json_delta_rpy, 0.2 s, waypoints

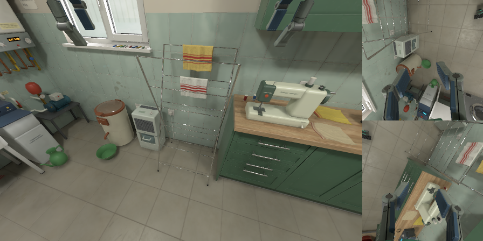R 493 -224 1457, 42 0 -91, 91 0 42, 50. L 494 227 1458, 42 0 -91, -91 0 -42, 50. Base. Head 0 39. Camera 128 0 1490, 78 0 -63, 0 -100 0

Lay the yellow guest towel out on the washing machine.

{"right": {"position": {"x": 0.4, "y": 0.1, "z": -0.1}, "rotation": {"roll": 0.1, "pitch": 0.1, "yaw": 0.0}}, "left": {"position": {"x": 0.3, "y": 0.1, "z": -0.1}, "rotation": {"roll": 0.1, "pitch": 0.0, "yaw": 0.0}}, "base": {"forward": 43.9, "left": 44.0, "turn_left": -2.9}}
